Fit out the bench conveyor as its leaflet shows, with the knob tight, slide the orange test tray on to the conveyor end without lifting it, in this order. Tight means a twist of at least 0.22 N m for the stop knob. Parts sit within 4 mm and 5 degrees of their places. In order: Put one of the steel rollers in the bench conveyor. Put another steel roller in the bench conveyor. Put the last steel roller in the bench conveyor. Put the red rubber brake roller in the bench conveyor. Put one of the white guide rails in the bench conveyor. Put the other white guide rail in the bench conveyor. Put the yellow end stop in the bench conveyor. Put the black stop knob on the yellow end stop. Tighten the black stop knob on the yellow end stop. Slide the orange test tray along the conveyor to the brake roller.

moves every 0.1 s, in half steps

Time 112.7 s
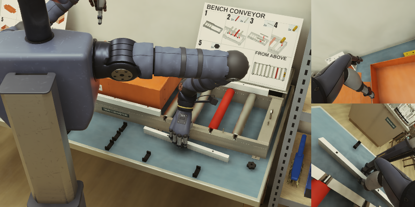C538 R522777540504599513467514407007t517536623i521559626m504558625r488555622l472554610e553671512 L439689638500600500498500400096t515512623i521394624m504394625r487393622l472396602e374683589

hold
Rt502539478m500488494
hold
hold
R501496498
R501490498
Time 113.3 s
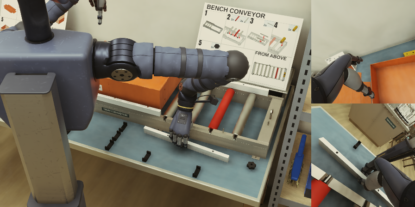C538 R522777540505599513467514407007t517536623i521559626m503557625r488555622l472554610e554671512 L439689638500600500498500400096t515512623i521394624m504394625r487393622l472396602e374683589

R500480497498498499500
R499470494497498500500
R499458494
R502450494497500500500t502539478r501493497
R506444492496498502500
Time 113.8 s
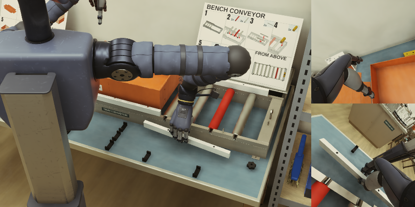C538 R522768539504599511468512406007t517536623i521559626m503557625r488555622l473554610e554665509 L439689638500600500498500400096t515512623i521394624m504394625r487393622l472396602e374683589

R512438491496498502500
R524434488496498502500
R534434485496500502500
R538440486494508501500t501538478
R540450490494518501500
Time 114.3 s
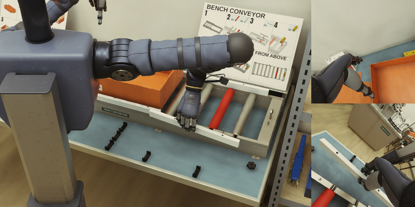C538 R529751535503600507467508406007t517536623i521559626m503557625r488555622l473554610e553650502 L439689638500600500498500400096t515512623i521394624m504394625r487393622l472396602e374683589

R536466495496526502500
R531478498496532502500
R530484500497534500500
R527486500499534502500
R520490500499534502500t500538479i498473487r501493496
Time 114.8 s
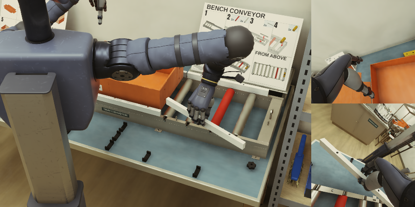C538 R538744535502600503441504420007t517536623i521560626m503557625r488555622l473554610e551643498 L439689638500600500498500400096t515512623i521394624m504394625r487393622l472396602e374683589

R512494501500532500500
R505496504500532500500
R502498504500534500500
R502500504500534500500
R502498504500534500500
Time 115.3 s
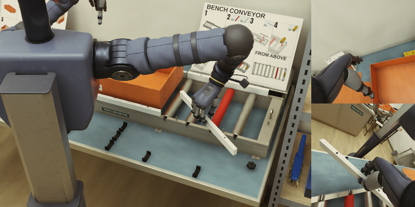C538 R540744536503600502418504442007t517536623i521559626m503557625r488555621l473554610e550641496 L439689638500600500498500400096t515512623i521394624m504394625r487393622l472396602e374683589

R500498503500534500500
R502498504500534500500
R503498502500534500500
R502500504500534500500
R502500504500532500500t499538479r501494497
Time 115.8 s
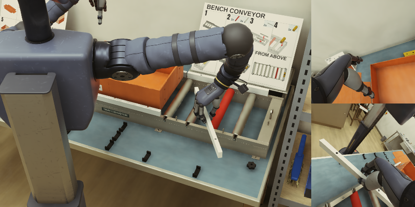C538 R541744537503600501404504472007t517536623i521559626m503557625r488555621l473554610e549639494 L439689638500600500498500400096t515512623i521394624m504394625r487393622l472396602e374683589

R502498504500532500500
R502498504501534498500
R502498504501534498500
R500498503502534501500
R500498503502534501500
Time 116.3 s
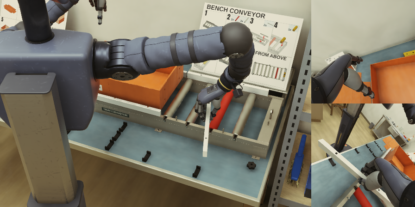C538 R541744538504600500400504503007t516536623i521559626m503557625r488555621l472554610e548637491 L439689638500600500498500400096t515512623i521394624m504394625r487393622l472396602e374683589

R502498504500534500500
R502498504500534500500
R502498504500534500500e492504474
R502498504500532500500e492510467
R500498503500532500500e492508467
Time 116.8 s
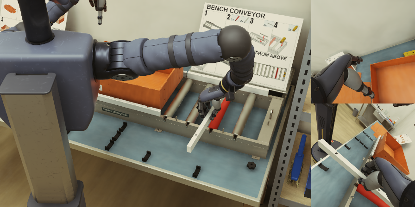C538 R542743539503600499406504535007t516536623i521559626m503557625r488555621l473554610e546637485 L439689638500600500498500400096t515512623i521394624m504394625r487393622l472396602e374684589

R503500502500534500500e491506468
R502500504500534500500t498537479e491506468
R499498504500534500500e490506470
R500498503501534498500e488506469
R502498504501534498500e488506469
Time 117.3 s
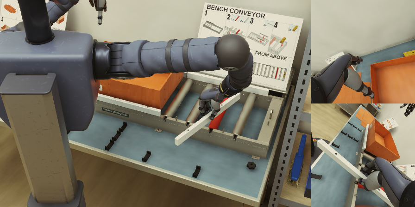C538 R543744540503600497423504563007t516536623i521559626m503557625r488555621l472554610e544639477 L439689638500600500498500400096t515512623i521394624m504394625r487393622l472396602e374683589

R502498504502534501500e489506472
R503498502500534500500e489506474
R502500504500532500500e489506474
R502498504501532498500e490504477
R502498504500534500500e488502479
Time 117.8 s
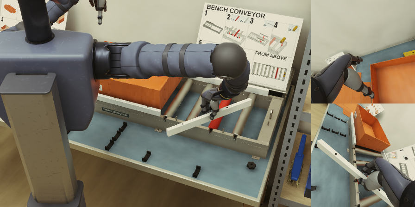C538 R544744541502600497446504584007t516536623i521559626m503557625r488556621l472554610e541640470 L439689638500600500498500400096t515512623i521394624m504394625r487393622l472396602e374683589

R502498504500534500500
R500498503500534500500e491494488
R501498506501534498500
R500500507501534498500
R498504506500532500500
